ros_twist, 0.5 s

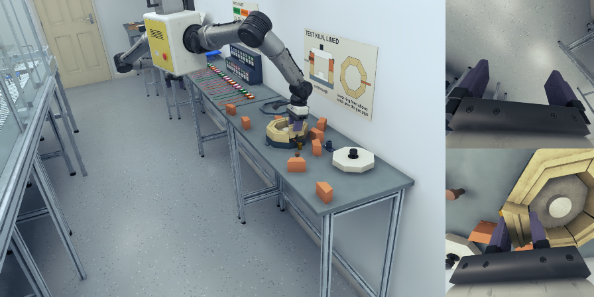R 216 -634 945, -17 5 -98, 24 97 0, 31. L 170 523 882, 0 0 -100, 50 -87 0, 94. Base. Camera -732 -1691 1636, 42 77 -48, 84 -53 -12

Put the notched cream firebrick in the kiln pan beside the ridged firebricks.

right_twist: {linear: {x: 0.000, y: 0.003, z: -0.046}, angular: {x: 0.00, y: 0.00, z: 0.00}}
right_gripper: {position: 0.022}
left_twist: {linear: {x: 0.000, y: 0.000, z: 0.000}, angular: {x: 0.00, y: 0.00, z: 0.00}}
left_gripper: {position: 0.094}
cmd_vel: {linear: {x: 0.000, y: 0.000}, angular: {z: 0.000}}
